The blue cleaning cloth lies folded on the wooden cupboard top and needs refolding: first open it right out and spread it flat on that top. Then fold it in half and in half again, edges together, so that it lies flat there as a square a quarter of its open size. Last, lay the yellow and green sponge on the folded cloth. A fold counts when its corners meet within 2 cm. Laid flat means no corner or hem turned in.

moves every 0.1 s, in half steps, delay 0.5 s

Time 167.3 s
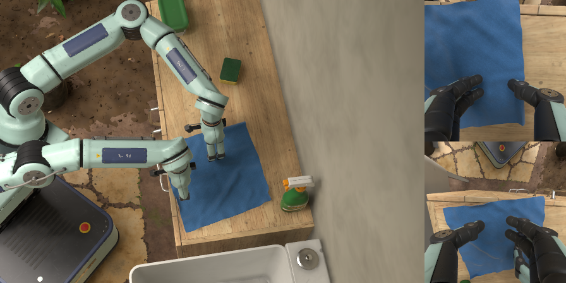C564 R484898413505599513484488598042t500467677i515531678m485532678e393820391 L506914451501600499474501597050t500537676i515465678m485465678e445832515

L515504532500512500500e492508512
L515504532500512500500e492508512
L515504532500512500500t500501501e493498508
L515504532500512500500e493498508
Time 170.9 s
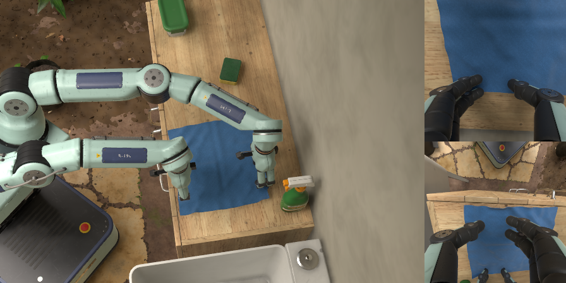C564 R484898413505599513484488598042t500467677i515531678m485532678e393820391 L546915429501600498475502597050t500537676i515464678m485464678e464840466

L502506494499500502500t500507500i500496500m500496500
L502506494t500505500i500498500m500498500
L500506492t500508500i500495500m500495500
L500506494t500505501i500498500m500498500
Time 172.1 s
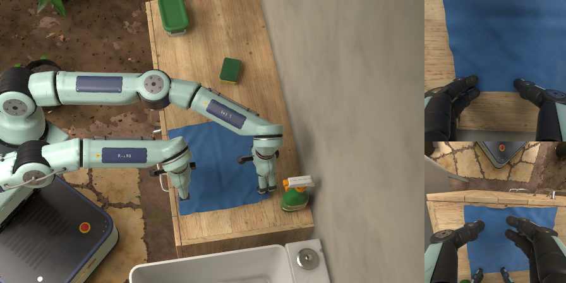C564 R484898413505599513484488598042t500467677i515531678m485532678e393820391 L547916426501600499475502597072t500550676i515455678m485455678e464840460

L502504494t500509500i500490500m500492500
L502504494
L502504494t500509500i500490500m500493500
L500504494502500501500m500496500
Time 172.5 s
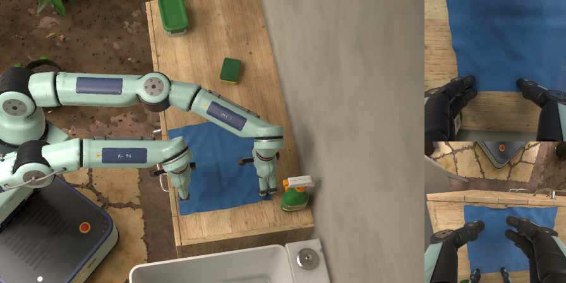C564 R484898413505599513484488598042t500467677i515531678m485532678e393820391 L547916424501600498475502597084t500556676i515449678m485449678e464841458

L502504494t500510500i500489499m500496500
L502504494t500511499i500489499m500494500
Li500490499
L499500497i500498500m500494500
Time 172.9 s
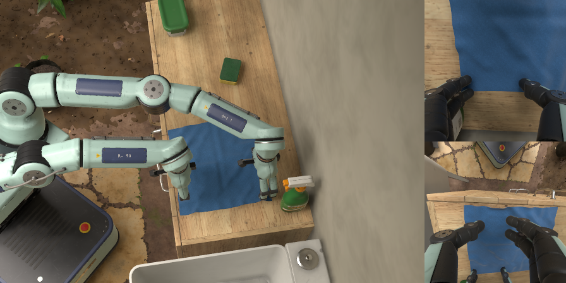C564 R484898413505599513484488598042t500467677i515531678m485532678e393820391 L548916423501600498475502597098t500561676i515442678m485441678e464841455

L498488499500502500500t500501500i500505501
L500474500500504500500t500494501i500504501m500501500
L498462508t500488501i500506501m500508500
L496462513500504500500t500486501i500508500m500512500
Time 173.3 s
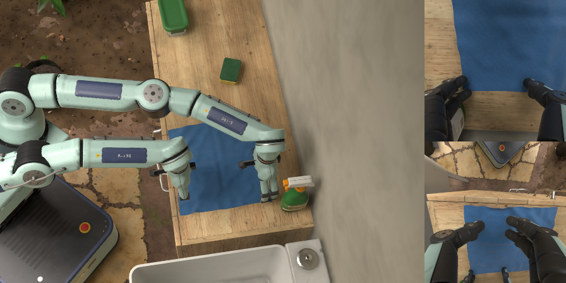C564 R484898413505599513484488598042t500467677i515531678m485532678e393820391 L548916422501600499475501597117t500572676i515429677m485437678e464841453

L497470524i500510500m500512500e501486530
L494480532500504500500t500494500i500511500m500512500
L492486537t500496500i500511500m500512500
L494488540500504500500t500495500i500511500m500512500
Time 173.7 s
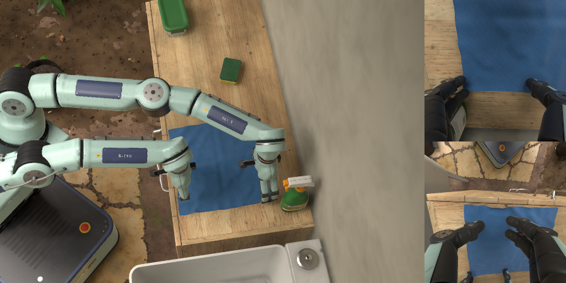C564 R484898413505599513484488598042t500467677i515531678m485532678e393820391 L548912422501600499476502597116t500571676i515431678m485434678e464838454

L492492537t500493500i500511500m500511500
L494494538t500492500i500511500m500511500
L494494540502502501500t500491500i500512500m500505500
L492494539499504502500t500490500i500512500m500505500
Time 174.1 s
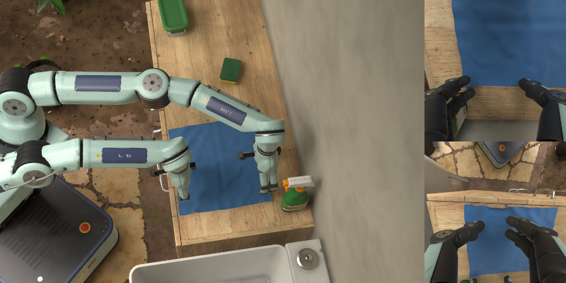C564 R484898413505599513484488598042t500467677i515531678m485532678e393820391 L547907428501600499479501598091t500559677i515443678m485449678e464835463

L492492539499504502500t500489500i500505500m500504500
L492494537t500489500i500505500
L495496522500502500500t500494499i500506499m500505499
Lt500484496i500516497m500514497
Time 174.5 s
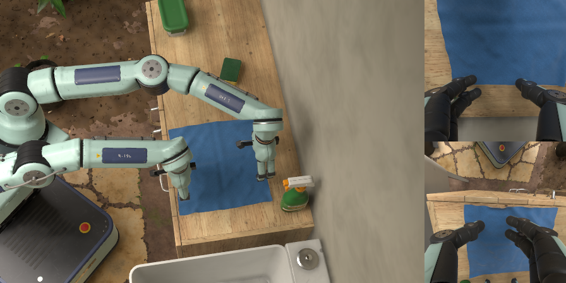C564 R484898413505599513484488598042t500467677i515531678m485532678e393820391 L546905436501600499480501598069t500551677i515456678m485462678e463833471

Lt500498500i500501500m500499500
L500500500i500496501
hold
R498508514498500499500t500498500i500502500m500502500 L501506498m500497501
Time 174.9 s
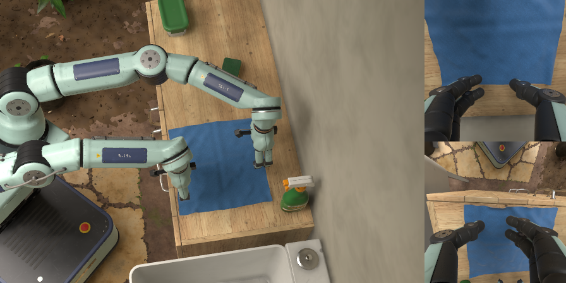C564 R484898413505599513484488598042t500467677i515531678m485532678e393820391 L544904444500600499483501598049t500538677i515465678m485466678e462831478

R495522536494500498500 L500518494
R490538558492500498500 L499530491e505526497
R488548570490500497500 L499538491
R490552566490500497500 L500540494
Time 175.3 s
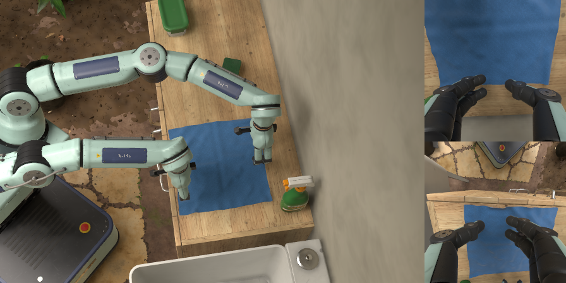C564 R484898413505599513484488598042t500467677i515531678m485532678e393820391 L544904444501600499483501599043t500534676i515469678m485468678e462831478

R491552554493500496500 L501536496
R496548532495500496500 L499528497
R500538515 L500520500
R501526503 L500512500
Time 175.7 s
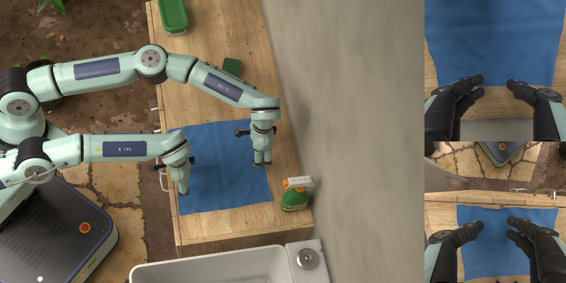C564 R483903421506599509484492598045t500465677i515533678m485533678e392825398 L544908443500600499483501599045t500535677i515467678m485466678e462835477

hold
R500506500
Rt500502500i500498500m500498500 Lt500499500i500502500m500502500
Rt500504499i500497499m500497499 Lt500497499m500503499
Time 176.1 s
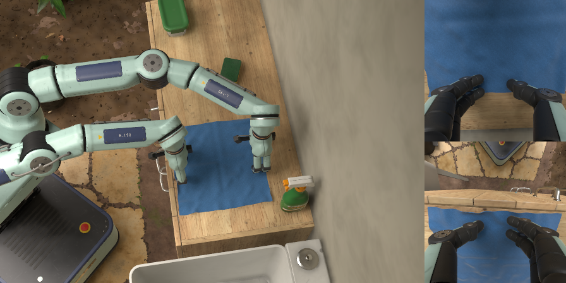C564 R481914431508600504483497599045t500465677i515533678m485534678e391834403 L544915442500600499483501599045t500535677i515467678m485466678e462839477

Rt500510497i500492498m500492498 Lt500489497i500508498m500508498
Rt500515496i500488497m500489497 Lt500483495i500513497m500513497
Rt500516495i500487497m500488497 Lt500480494i500516496m500515496
R501504498t500516495i500487497m500487497 Lt500482494i500515496m500515496
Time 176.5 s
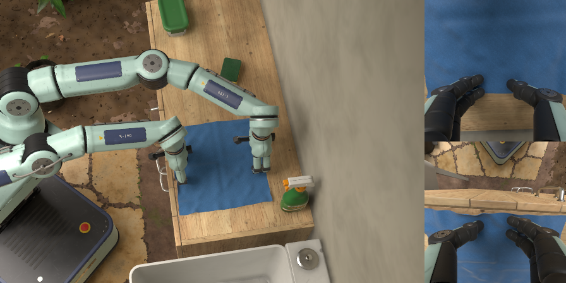C564 R481915431508600504483497599045t500465677i515533678m485534678e391834404 L544916442501600499483501599045t500535676i515467678m485466678e462839477

Rt500510497i500490498m500490498 Lt500490498i500510498m500511498
Rt500488506i500508504m500507504 L500502500t500498501i500504500m500505500
Rt500488507i500509505m500508504 Lt500503504i500500502m500500502
Rt500493504i500506503m500505502 Lt500505504i500498503m500498503
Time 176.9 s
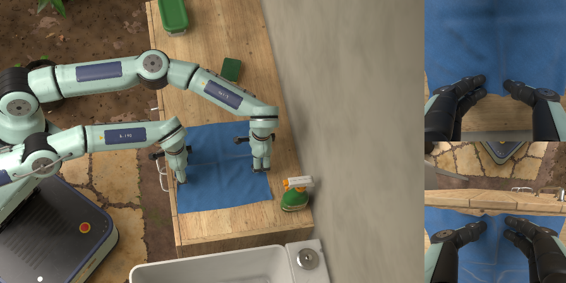C564 R481916431508600504483497599024t500477673i515524676m485524676e391834403 L545916442501600499483501599022t500521673i515477676m485476676e462839477

Rt500502500i500499500m500497499 Lt500506504i500497503m500497503
Rt500508497i500494498m500492498
R500506500t500514495i500490497m500489497 Lt500505503
R500506500t500520491i500484494m500484494 Lt500501502i500500501m500500501
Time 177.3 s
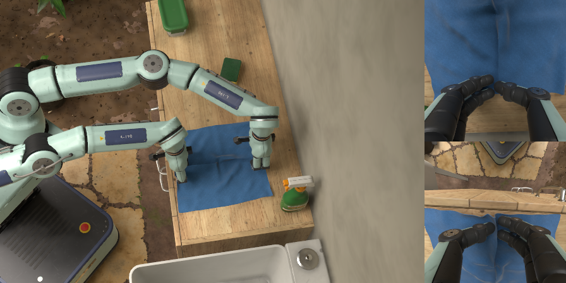C564 R482916431508600504483497599014t500482674i515517675m485519676e391834403 L545917442501600499483501599000t500509670i515488673m485488673e462839477

Rt500519491i500484494m500484494 Lt500499501i500502500m500502500
Rt500511496i500489497m500490497
Rm500490497 L500508500t500498500i500503500m500503500
Rt500512495i500489496m500489496 Lt500494498i500506498m500506498
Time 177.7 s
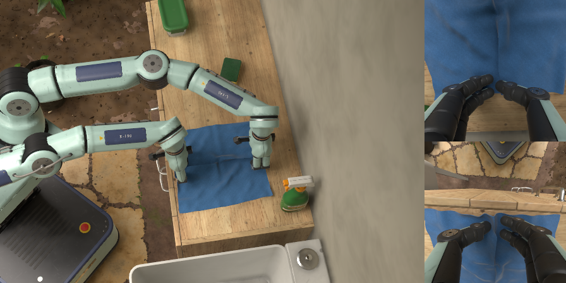C564 R481916431508600504483497599010t500484674i515517676m485517676e391835403 L545916442501600499483501599002t500512673i515487676m485487676e462839477

Rt500514493i500487495m500487495 Lt500491496i500508497m500508497
Rt500516492i500485494m500485494 Lt500484492i500514494m500515494
Lt500483492i500515494m500515494
Rt500517491i500484493m500484493 Lt500485492
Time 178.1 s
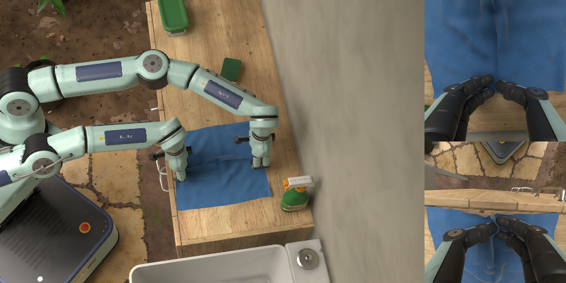C564 R481916431508600504483497599000t500494671i515510674m485510674e391835403 L545916442501600499483501599000t500510673i515489676m485488676e462839477

Rt500518491 Lt500484492i500514494m500514494
Lt500510506i500494504m500494504
Lt500506506i500497504m500497504
Rt500518490i500483493 Lt500504504i500499503m500499503
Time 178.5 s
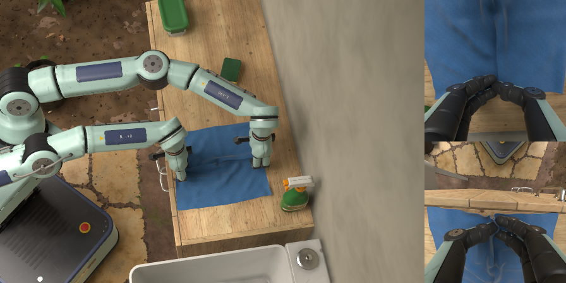C564 R481916431508600504483497599000t500494672i515509675m485509675e391835403 L545917442501600499483501599000t500503671i515495674m485495674e462839477

Rm500483493 Lt500501503i500501502m500501502
Rm500483492 Lt500499502i500502501m500503501
R500502500 L500502500t500499499i500502499m500502499
Rt500519490i500483492m500483492 Lt500487494i500511495m500512495
Lt500477487i500520490m500520490
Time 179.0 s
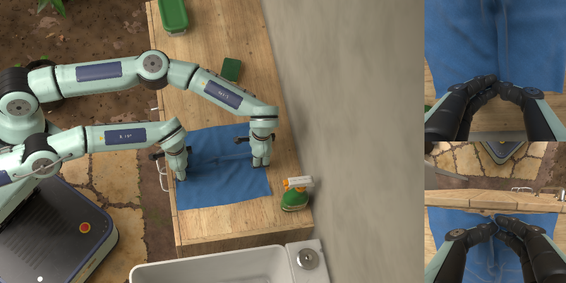C564 R481916431508600504483497599000t500494672i515509675m485509676e391835403 L545916442501600499483501599000t500505674i515495677m485494677e462839477

L500502500t500474484i500522488m500522488
Ri500482492
R500502500m500482492 Lt500476485
R500504500 L500506500i500521489
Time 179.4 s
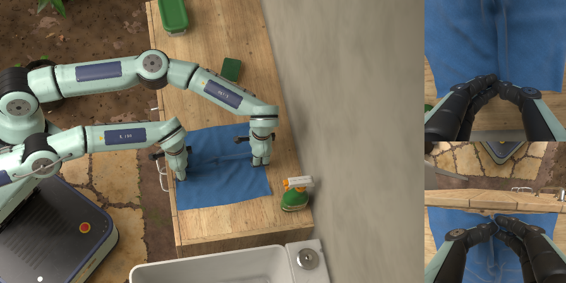C564 R481916431508600504483497599000t500494672i515509676m485509676e391834403 L545916442501600499483501599000t500505675i515495678m485495678e462839477

R501508498 L498510499
R501508498t500520489 L498512499
R501508498499500502500
hold
hold
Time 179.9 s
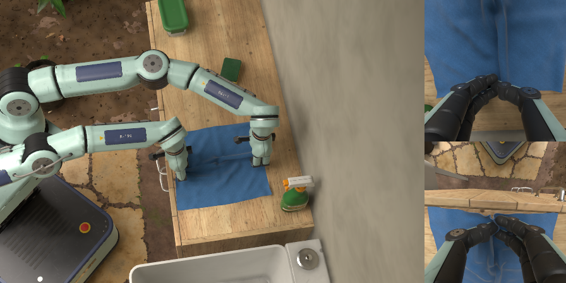C564 R481916431508600504483497599000t500494673i515509676m485509676e391834403 L545916442501600499483501599000t500503674i515497677m485496677e462839476

R502498501 L497502501
R504488501 L496490501
R504472501501498498500 L496474499
R504456501i500481491m500482491 L494456498m500521489
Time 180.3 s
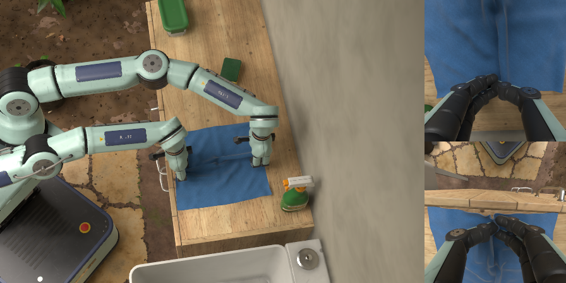C564 R481916431507600504483497599000t500494673i515509676m485509676e392836402 L545916442501600499483501599000t500503674i515497677m485497677e462839477

R504448501501500496500 L494448498
R504456499 L496454499
R504470501 L498472499
Lt500505502i500497501m500497501
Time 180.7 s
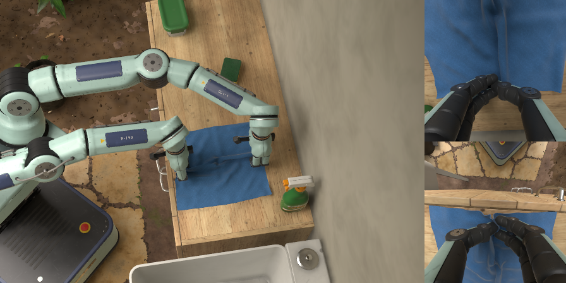C564 R482914431507600504483497598000t500494673i515509676m485509676e392836402 L544914442500600499483501599000t500503674i515497677m485497677e462837478

L498500499
Lt500505502i500497501m500497501
Lt500500499i500501499m500501499
Lt500501500i500500499m500501499
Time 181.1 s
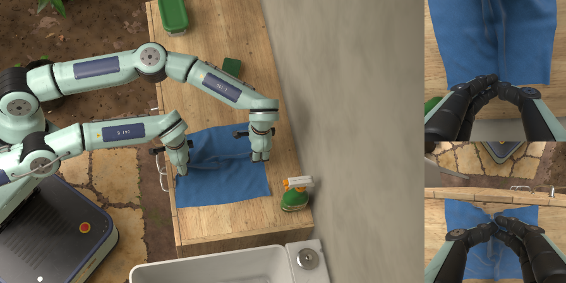C564 R483904431509599505483497598000t500494673i515509676m485509676e392832402 L543905442501600499483501599000t500503674i515497677m485496677e461831478

Lt500502501i500499500m500499500
Lt500502501m500499500
hold
Li500499500
hold
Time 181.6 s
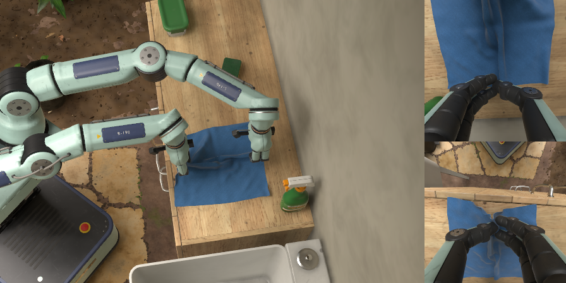C564 R483905431509599505483497598000t500494673i515509676m485509676e392832401 L543905442501600499483501599000t500505675i515495677m485495678e461831478

hold
Lt500502500
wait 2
L500504500t500503501i500497501m500498500
L500508500t500513502i500488501m500489501
L501512503t500525502i500476501m500477501
L501512503t500527501i500474501m500474501
L499510502t500518500i500482500
L499510502t500508500e501514504
L499512502t500502500
L499512502m500500499
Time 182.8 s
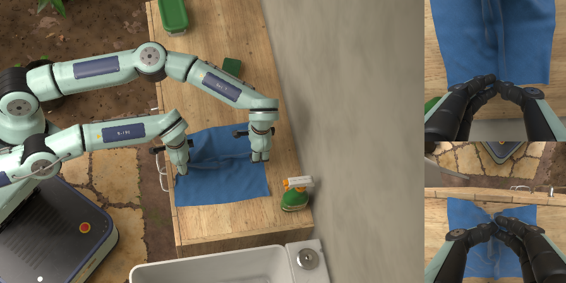C564 R483905431509599505483497598000t500494673i515509676m485509676e392832401 L543906442500600499483501599003t500514676i515487678m485488678e462832478

L501510503
L499510502t500499500i500501500
L500506500
L500504500
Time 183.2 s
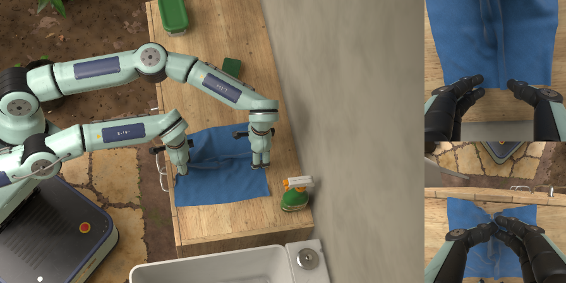C564 R483905431509599505483497598000t500494673i515509676m485509676e392832401 L543908442500600499483501599048t500536677i515466678m485466679e462834479

L501510498
L500522500
L500526500
L498524499
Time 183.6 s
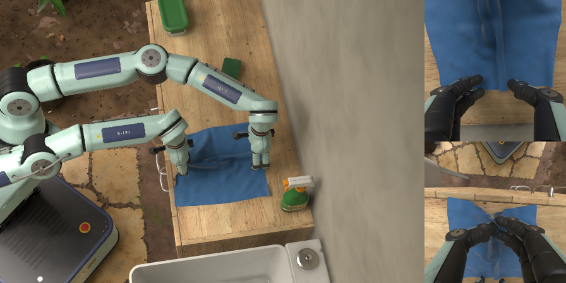C564 R483905431509599505483497598000t500494673i515509676m485509676e392832401 L543911443500600499483501599047t500536677i515466678m485466678e462835479

hold
hold
L500506500
Lt500497500i500503500m500503500
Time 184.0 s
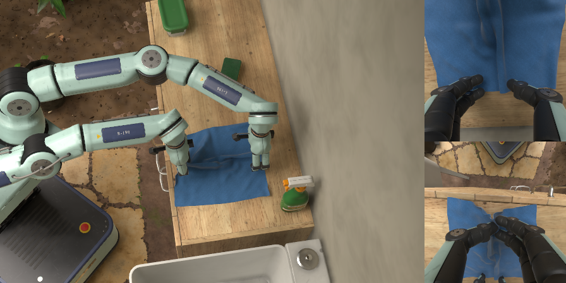C564 R483905431509599505483497598000t500494673i515509676m485509676e392832401 L543914443500600499483501599046t500535677i515466678m485466678e462837479

L500508500t500493498i500506498m500505499
Lt500484496i500513497m500512498
L500506500497500501500t500479494i500516496m500515496
Lt500486497m500511498
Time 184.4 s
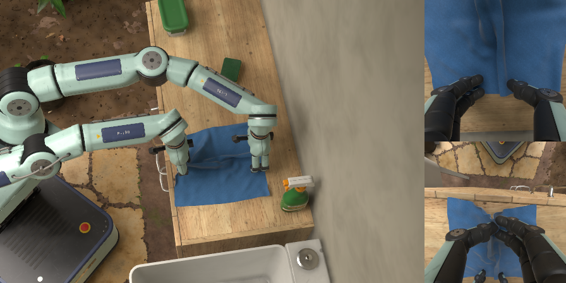C564 R483905431509599505483497598000t500494673i515509676m485509676e392832401 L543916443501600499483501599046t500535676i515466678m485466678e462838479

Lt500496500i500505500
L500500500t500502503m500501502
Lt500504503i500499502m500499502
Lt500507503i500495502m500495502
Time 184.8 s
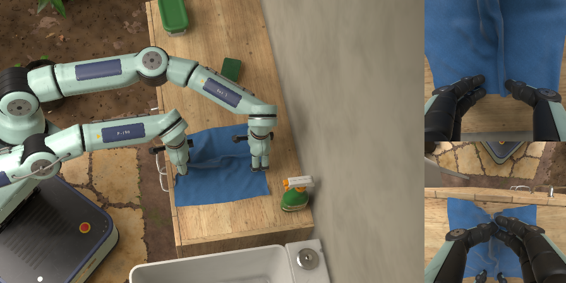C564 R483905431509599505483497598000t500494673i515509676m485509676e392832401 L543916443500600499483501599027t500524674i515475676m485474676e462838479

Lt500512503i500491502m500491502
Lt500512503i500490502m500490502
Lt500512503i500492502m500492502
Lt500510503i500496501m500494502
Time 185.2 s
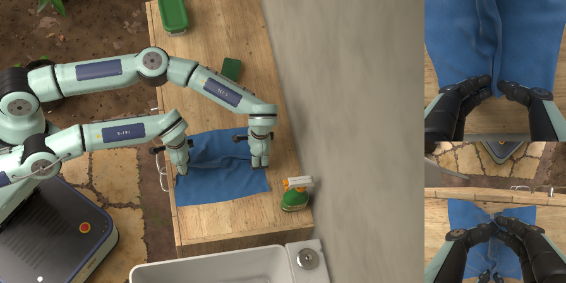C564 R483904431509599505483497598000t500494673i515509676m485509676e392832401 L543916443500600498483502599011t500516673i515483675m485482675e462838479

Lt500509502i500497500m500495501
Lt500508502
Lt500502501i500501500m500499500
Lt500493499i500507499m500507499
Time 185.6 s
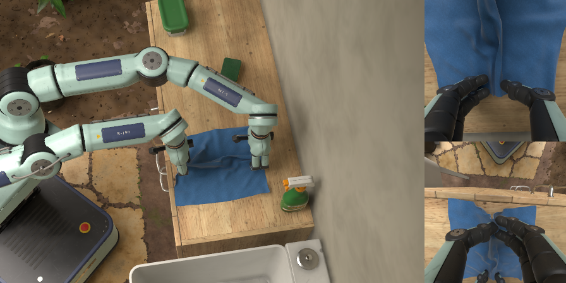C564 R483905431509599505483497598000t500494673i515509676m485509676e392832401 L543916443500600498483502599027t500524675i515474678m485475677e462838479

L499508502500500500500t500484495i500514496m500514496
Lt500476491i500519494m500520494
Lt500478491i500518494m500519494
L500502500t500488496i500510497m500511497
